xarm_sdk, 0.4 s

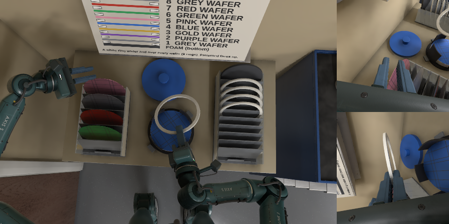R 415 1 1044, 89 18 -42, -36 -27 -89, 4. L 578 294 1059, 40 -70 -59, -91 -37 -17, 16. Base. Camera 309 29 1957, 17 1 -98, 6 -100 0
right.set_servo_cartesian([414.5, 1.2, 1043.9, -115.1, -10.1, -73.8])
right.set_gripper_position(31)
left.set_servo_cartesian([578.3, 293.9, 1059.0, -163.8, -51.9, -80.5])
left.set_gripper_position(124)
base.move(0.0, 0.0, 0.0)

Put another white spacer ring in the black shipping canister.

right.set_servo_cartesian([370.2, 21.0, 1002.3, -118.1, -1.0, -83.4])
right.set_gripper_position(0)
left.set_servo_cartesian([572.3, 332.5, 1030.8, -176.3, -31.6, -90.4])
base.move(0.2, 0.0, 0.0)
